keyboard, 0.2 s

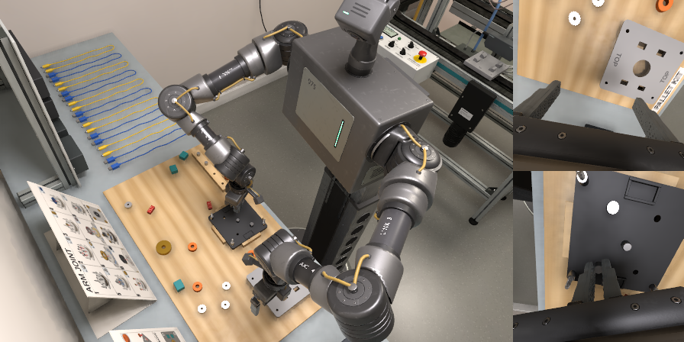R 17 1206 783, 0 100 0, -47 0 -88, 12. L 113 1095 422, 0 100 0, 73 0 69, 110. Base. Camera 1250, 5 79 62, 100 -7 0

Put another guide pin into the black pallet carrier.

R> f1 x12
